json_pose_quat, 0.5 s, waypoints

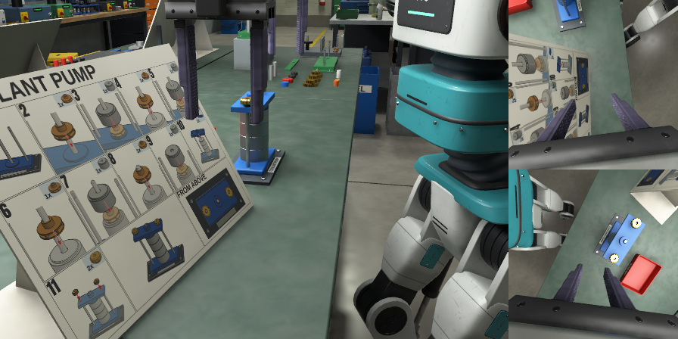R 366 -139 229, 0 0 -100, 100 -2 0, 48. L 540 242 199, 0 0 -100, -90 43 0, 80. Base. Camera 613 889 363, -16 -92 -36, -98 17 0
{"right": {"position": [0.366, -0.139, 0.229], "rotation": [0.000, -0.715, -0.699, 0.003], "gripper": 0.048}, "left": {"position": [0.540, 0.242, 0.199], "rotation": [0.002, 0.532, -0.847, -0.001], "gripper": 0.080}, "base": [0.000, 0.000, 0.000]}

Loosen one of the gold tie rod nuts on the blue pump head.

{"right": {"position": [0.392, -0.127, 0.210], "rotation": [-0.002, -0.967, -0.255, -0.001], "gripper": 0.037}, "left": {"position": [0.543, 0.247, 0.196], "rotation": [0.000, 0.556, -0.831, 0.003]}}
